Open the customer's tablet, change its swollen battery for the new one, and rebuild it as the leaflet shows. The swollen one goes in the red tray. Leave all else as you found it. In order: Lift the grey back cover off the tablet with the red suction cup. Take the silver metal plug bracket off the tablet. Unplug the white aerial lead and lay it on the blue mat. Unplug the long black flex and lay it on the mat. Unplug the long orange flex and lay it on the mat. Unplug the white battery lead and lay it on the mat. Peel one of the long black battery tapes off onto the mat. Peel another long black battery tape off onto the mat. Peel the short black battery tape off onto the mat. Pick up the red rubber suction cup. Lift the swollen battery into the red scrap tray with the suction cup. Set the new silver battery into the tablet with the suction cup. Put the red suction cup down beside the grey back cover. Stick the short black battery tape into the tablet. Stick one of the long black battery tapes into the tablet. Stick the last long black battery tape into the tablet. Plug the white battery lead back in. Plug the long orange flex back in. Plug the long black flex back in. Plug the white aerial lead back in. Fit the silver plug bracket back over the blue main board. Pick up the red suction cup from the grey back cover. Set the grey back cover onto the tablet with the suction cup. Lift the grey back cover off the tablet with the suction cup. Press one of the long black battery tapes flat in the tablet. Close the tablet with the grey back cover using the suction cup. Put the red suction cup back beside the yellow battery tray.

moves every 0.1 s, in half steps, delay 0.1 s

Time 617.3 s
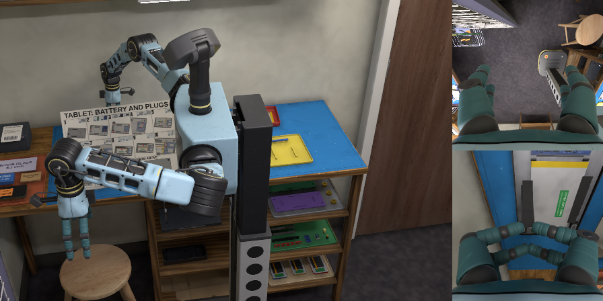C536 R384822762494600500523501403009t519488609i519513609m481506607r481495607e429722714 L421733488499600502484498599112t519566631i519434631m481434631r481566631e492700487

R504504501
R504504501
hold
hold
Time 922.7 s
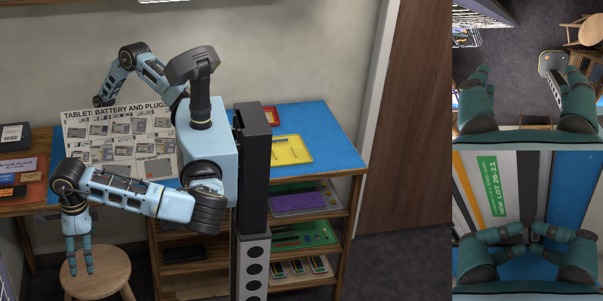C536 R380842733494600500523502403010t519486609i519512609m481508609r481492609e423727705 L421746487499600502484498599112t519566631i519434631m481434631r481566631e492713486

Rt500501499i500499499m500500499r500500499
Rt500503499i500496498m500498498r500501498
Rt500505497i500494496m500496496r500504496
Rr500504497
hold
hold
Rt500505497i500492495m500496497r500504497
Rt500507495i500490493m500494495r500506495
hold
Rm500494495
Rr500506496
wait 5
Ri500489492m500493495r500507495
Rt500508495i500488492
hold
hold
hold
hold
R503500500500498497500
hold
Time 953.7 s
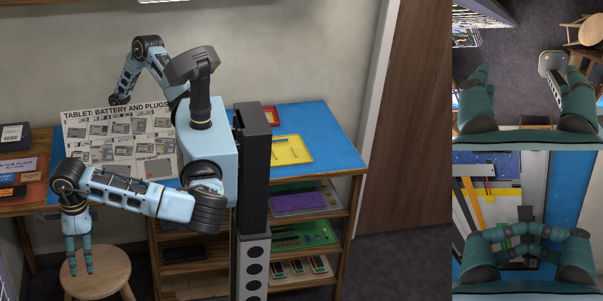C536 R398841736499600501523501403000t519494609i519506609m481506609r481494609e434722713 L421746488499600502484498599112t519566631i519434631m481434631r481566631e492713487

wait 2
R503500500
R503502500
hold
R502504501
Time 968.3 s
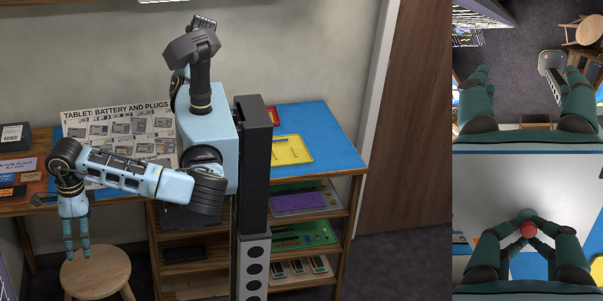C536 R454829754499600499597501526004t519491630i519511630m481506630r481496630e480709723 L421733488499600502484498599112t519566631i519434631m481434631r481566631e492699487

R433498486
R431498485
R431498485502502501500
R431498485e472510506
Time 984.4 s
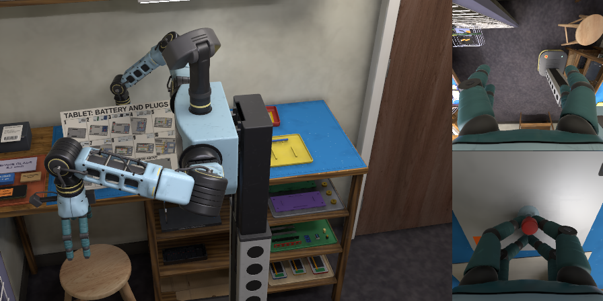C536 R397831742504600501597496522005t519492630i519513631m481506630r481496630e456729728 L421733488499600502484498599112t519566631i519434631m481434631r481566631e492699487

hold
hold
R501498498
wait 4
R503500500
R506500499t500523488
R506502499499500502500
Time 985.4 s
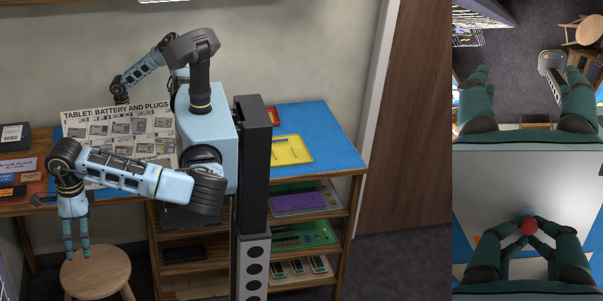C536 R397831742503600501597497522005t519492630i519513631m481506630r481496630e456730728 L421733488499600502484498599112t519566631i519434631m481434631r481566631e492699487

R506502499
R506504499
R506502499500500503500
hold
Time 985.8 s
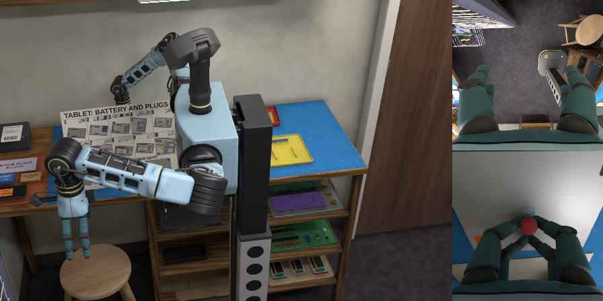C536 R397832742503600500597497522005t519491631i519513631m481506630r481496630e456729728 L421733488499600502484498599112t519566631i519434631m481434631r481566631e492699487

hold
hold
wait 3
R503500500
R503500500499500502500
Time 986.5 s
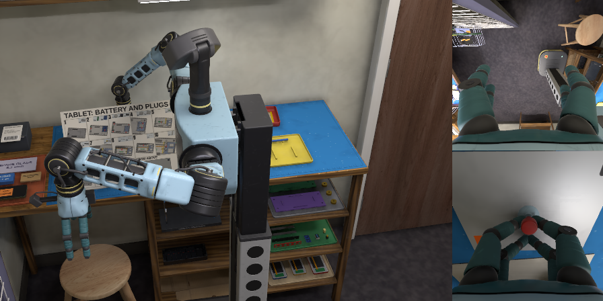C536 R397832742502600500597498522005t519491631i519513631m481506630r481496630e456729728 L421733488499600502484498599112t519566631i519434631m481434631r481566631e492699487

R503502500
R503500500499500504500
R503500500
hold
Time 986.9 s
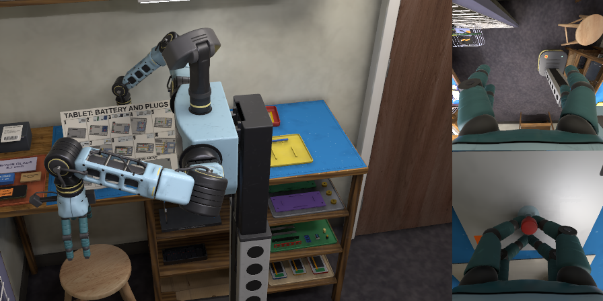C536 R398833742500600500597500522005t519491631i519513631m481506630r481496630e457729728 L421733488499600502484498599112t519566631i519434631m481434631r481566631e492699487

hold
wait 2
R501500498
hold
R501502498
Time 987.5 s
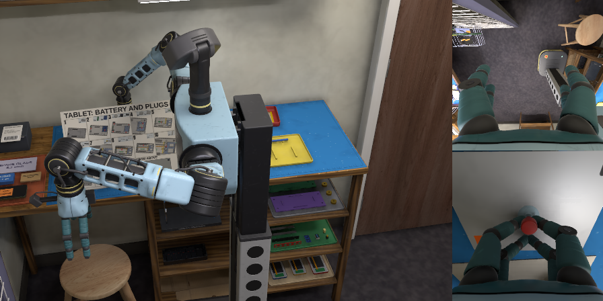C536 R398833742500600500597500522005t519491631i519513631m481506630r481496630e457729728 L421733488499600502484498599112t519566631i519434631m481434631r481566631e492699487

hold
R503502500
R503502500
hold
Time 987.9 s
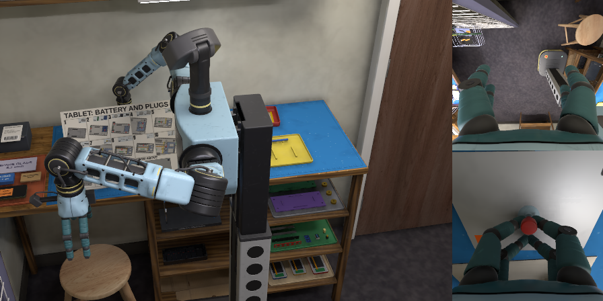C536 R398833742500600500597500522005t519491631i519513631m481506630r481496630e457729728 L421733488499600502484498599112t519566631i519434631m481434631r481566631e492699487

R503502500
hold
R501504498
R503498500
hold
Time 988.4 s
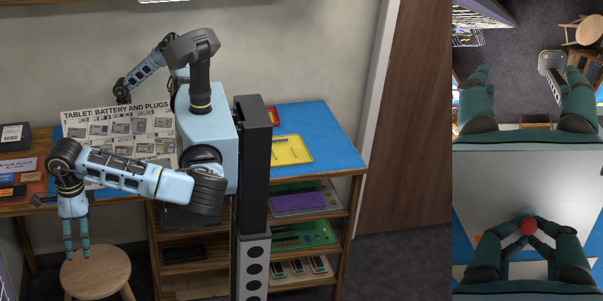C536 R398834742500600500597500522005t519491631i519512631m481506630r481496630e456729728 L421733488499600502484498599112t519566631i519434631m481434631r481566631e492699487

hold
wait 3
R500498500
R500500500
R500504500
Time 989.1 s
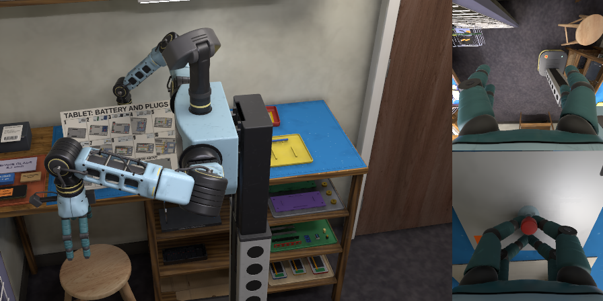C536 R398834742500600500597500522005t519491631i519513631m481506630r481496630e456729728 L421733488499600502484498599112t519566631i519434631m481434631r481566631e492699487

hold
R501504498
hold
R503504500
R503504500499500504500
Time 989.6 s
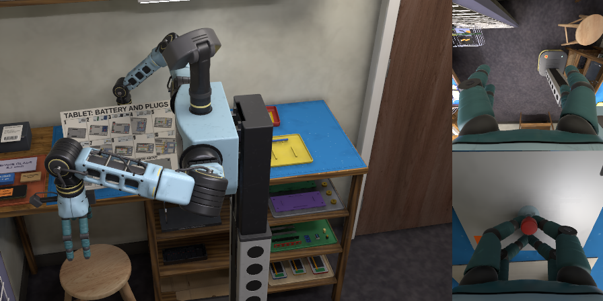C536 R398834742500600500597500522005t519491631i519513631m481506630r481496630e456730728 L421733488499600502484498599112t519566631i519434631m481434631r481566631e492699487

R504504501497500508500
R506502499497500510500
R506502499496498512500
R506504499497500513500
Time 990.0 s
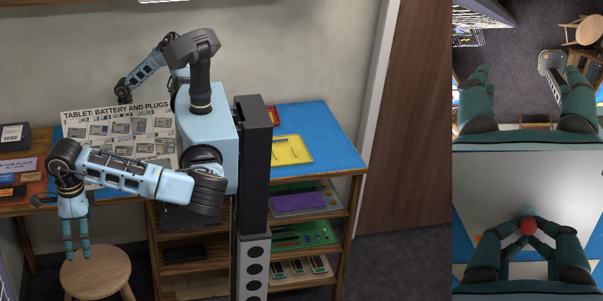C536 R398834742496600499597504522005t519491631i519512631m481506630r481496630e457728728 L421733487499600502484498599112t519566631i519434631m481434631r481566631e492699487

R506504499497500513500
R507504500497500513500
R507502500496500512500
R507502500495500514500
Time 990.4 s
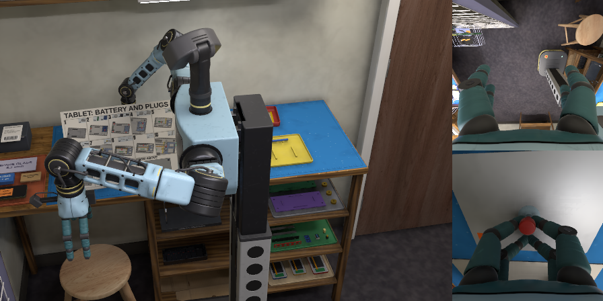C536 R398834742487599498597513523005t519490631i519511630m481506630r481496630e458725728 L421733487499600502484498599112t519566631i519434631m481434631r481566631e492699487

R507504500495500514500t500524485
R507504500497500513500
R507504500497500513500
R507502500497500513500t500525486i500465476
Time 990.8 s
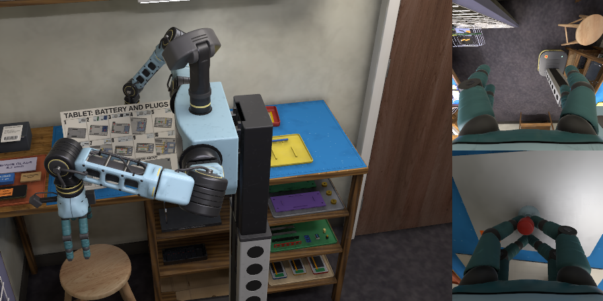C536 R399834743481598497595519523005t519489631i519510629m481506630r481496630e460723728 L421733487499600502484498599112t519566631i519434631m481434631r481566631e492699487

R507504500497500513500
R507504500496500512500
R507504500496500512500
R507504500495500514500
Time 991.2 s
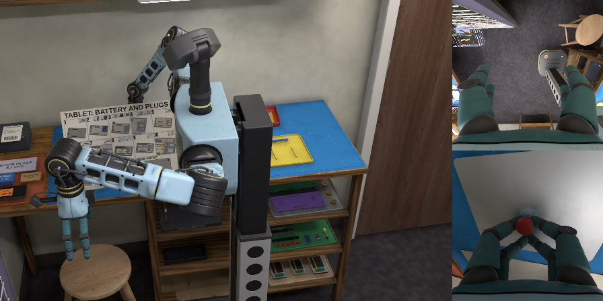C536 R399833743473596495593527523005t519489631i519510629m481506630r481496630e462722728 L421733487499600502484498599112t519566631i519434631m481434631r481566631e492699487

R507504500496500515500t500526485i500467477
R507504500496500515500
R507504500497502513500
R507504500497502513500t500527485i500468479
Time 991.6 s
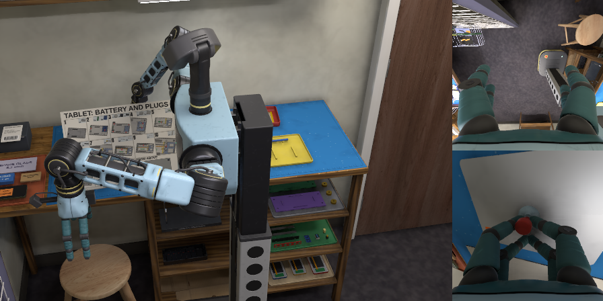C536 R400833743466594494591535522005t519488632i519509629m481506630r481496630e464723728 L421733487499600502484498599112t519566631i519434631m481434631r481566631e492699487

R508504499497500513500
R508504499496500515500
R507504500495500514500
hold
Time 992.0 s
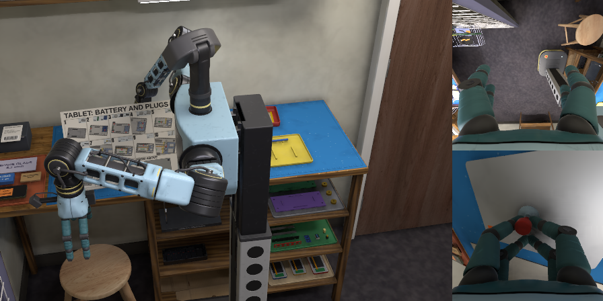C536 R401833743460591493589541522004t519488632i519509628m481506630r481496630e468724729 L421733487500600502484498599112t519566631i519434631m481434631r481566631e492699487

R504506501
R503506500499500502500t500527484i500469480
hold
R503506500
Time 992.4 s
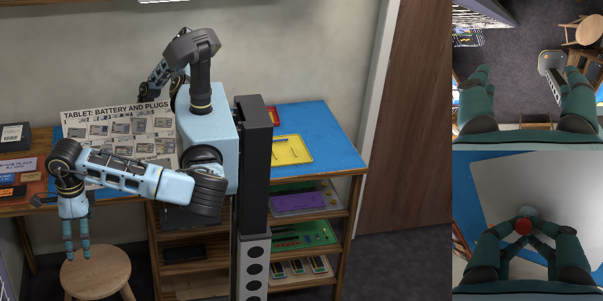C536 R401832743457590493587544521004t519488631i519509628m481506630r481496630e469724729 L421733487499600502484498599112t519566631i519434631m481434631r481566631e492699487

hold
hold
R502500501i500470481
R503502500
hold
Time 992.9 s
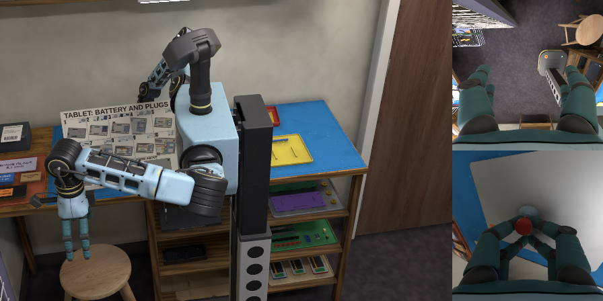C536 R401832743457590493587544521004t519489631i519509629m481506630r481496630e470724729 L421733487499600502484498599112t519566631i519434631m481434631r481566631e492699487

R503502500
R503500500
hold
R503498500
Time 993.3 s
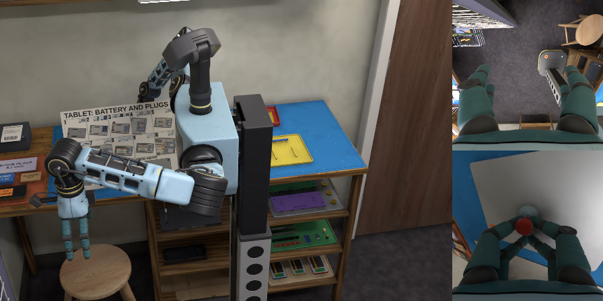C536 R401832743457590493587544521004t519489631i519510629m481506630r481496630e470724729 L421733487499600502484498599112t519566631i519434631m481434631r481566631e492699487

R501496498
R501496498t500527484
R501496498
R501496498
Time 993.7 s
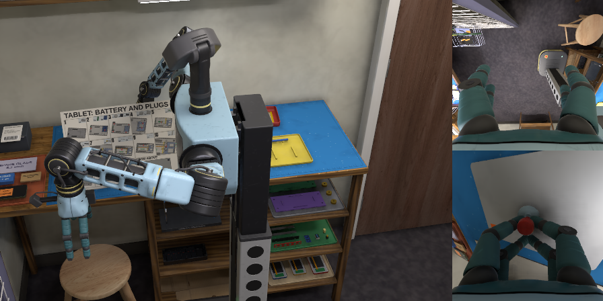C536 R401832743457590492587544521004t519490631i519511630m481506630r481496630e470723729 L421733488499600502484498599112t519566631i519434631m481434631r481566631e492699487

R501494498
Ri500467479
R501494498
hold
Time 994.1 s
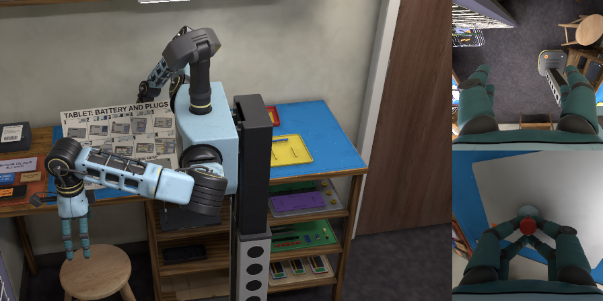C536 R401831743457590492587544521004t519491630i519512630m481506630r481496630e470723729 L421733488500600502484498599112t519566631i519434631m481434631r481566631e492699487

Ri500465478
hold
hold
Ri500464476
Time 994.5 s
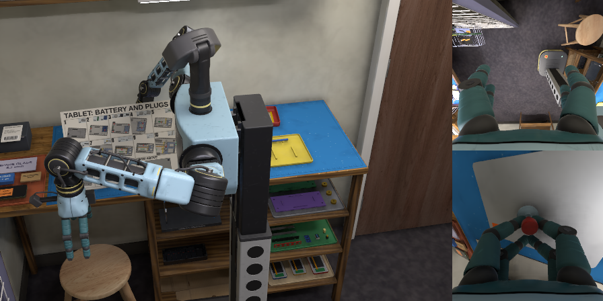C536 R401831743457590492587544521004t519492630i519512631m481506630r481496630e470723729 L421733488499600502484498599112t519566631i519434631m481434631r481566631e492699487

hold
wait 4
R502490501
R503480502
R502474507502500491500
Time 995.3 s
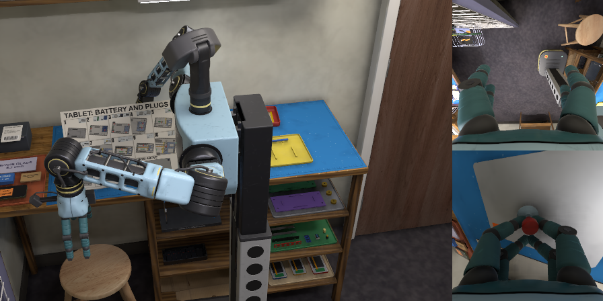C536 R401830743457590492587544521004t519492630i519512631m481506630r481496630e470722728 L421733488500600502484498599112t519566631i519434631m481434631r481566631e492699487

R503474510505500481500
R501478511505498471500
R502480514506498466500
R502480517507498465500
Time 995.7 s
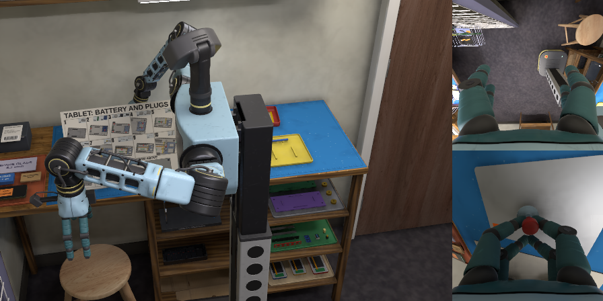C536 R401826745472596494593529523004t519492630i519513631m481506630r481496630e465717727 L421733488499600502484498599112t519566631i519434631m481434631r481566631e492699487

R503480515507498465500t500523486i500463475
R503482515507498465500
R503484515507498468500
R503486512506500472500
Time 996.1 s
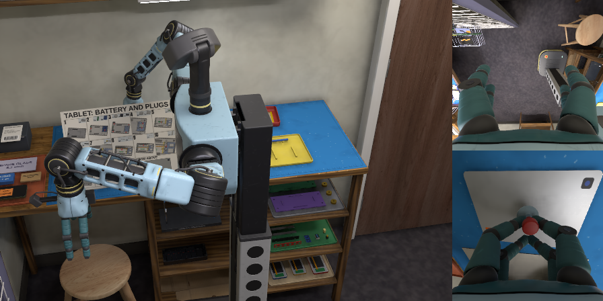C536 R401824747489599497596512525004t519492630i519513631m481506630r481496630e459717726 L421733488499600502484498599112t519566631i519434631m481434631r481566631e492699487

R503488512504500478500
hold
R503494502
hold
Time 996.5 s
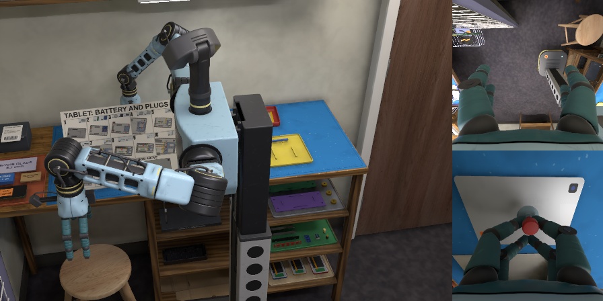C536 R402823749498600499597502525004t519492630i519513631m481506630r481496630e457718726 L421733488499600502484498599112t519566631i519434631m481434631r481566631e492699487

hold
hold
hold
B498504499
B491514495
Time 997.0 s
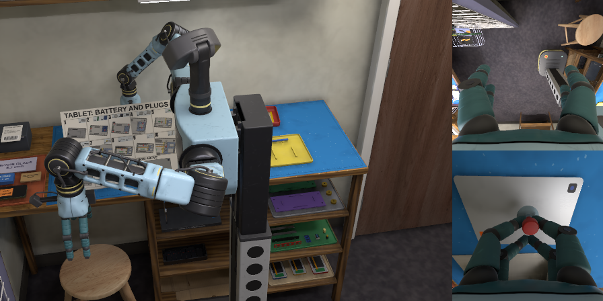C536 R402823749498600499597502525004t519492630i519513631m481506630r481496630e458718726 L421732488500600502484498599112t519566631i519434631m481434631r481566631e492699486

B483525491
B480530490
B484525492
Rt500523487i500463474 B491513495
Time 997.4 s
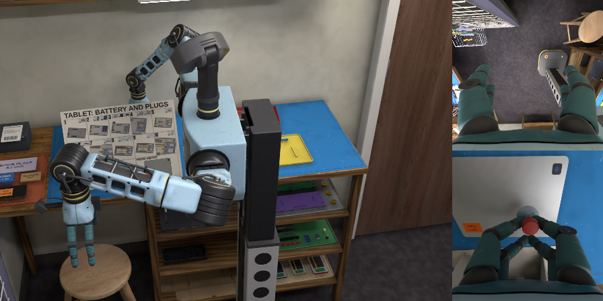C536 R417821740497600500598503522004t519492630i519513631m481506630r481496630e469717717 L430733477499600503487497599112t519566631i519434631m481434631r481566631e498700477

B497503492
B498499481
B497498466
B494499453
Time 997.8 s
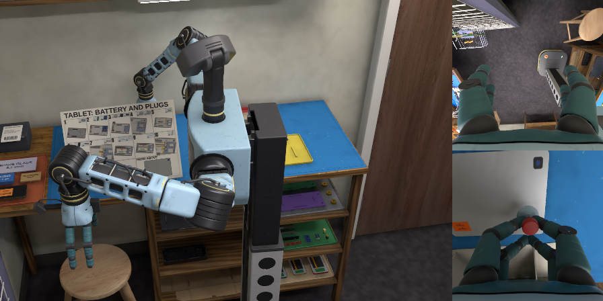C536 R426824748499600499599501515004t519492630i519513631m481506630r481496630e477718719 L419733487500600502494498600112t519566631i519434631m481434631r481566631e493699477

B492499442
R509492493502500501500 B490500433
R504496497 B490500427
B490500424
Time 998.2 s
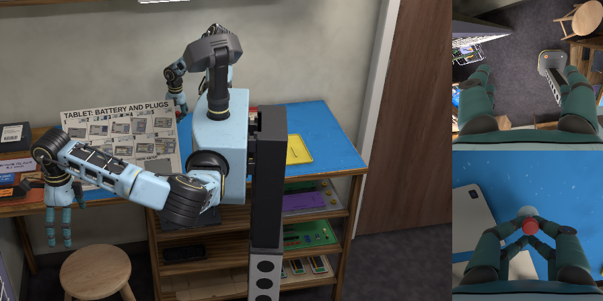C536 R458823759498600500600502498004t519492630i519513631m481506630r481496630e505718722 L407732502500600502511498599112t519566631i519434631m481434631r481566631e475699482

B490499423
B490499426
B491499431
Rt500522488i501462473 B492499440
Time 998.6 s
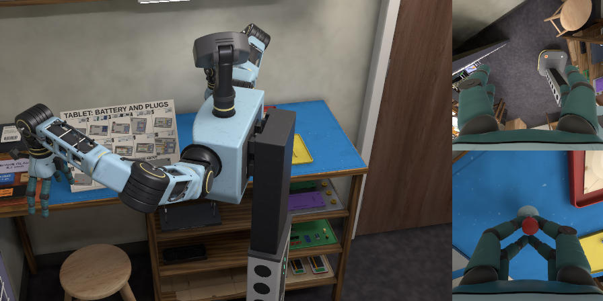C536 R498823767498600500597502477004t519492630i519513631m481506630r481496630e536718721 L393732527501600502532498595112t519566631i519434631m481434631r481566631e455699493

B493500450
B494500463
B497500477
B499499491
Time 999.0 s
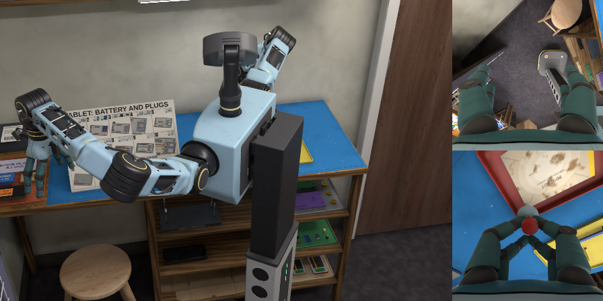C536 R520823767498600500594502466004t519492630i519512631m481506630r481496630e553718717 L388732541501600502543498590112t519566631i519434631m481434631r481566631e446699500

hold
hold
hold
hold
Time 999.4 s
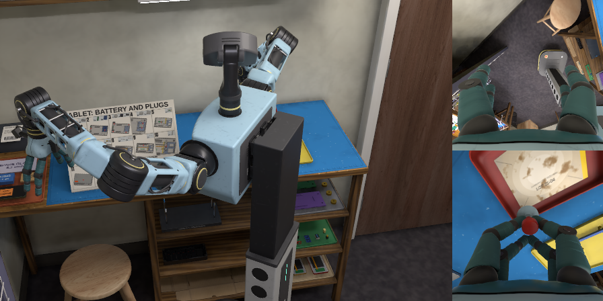C536 R520823767498600500594502465004t519492630i519512631m481506630r481496630e553718717 L388733541501600502543498590112t519566631i519434631m481434631r481566631e446699500

R503500480500494500500
R504502462500488500500
R505502444500480500500
R507504436500476500500
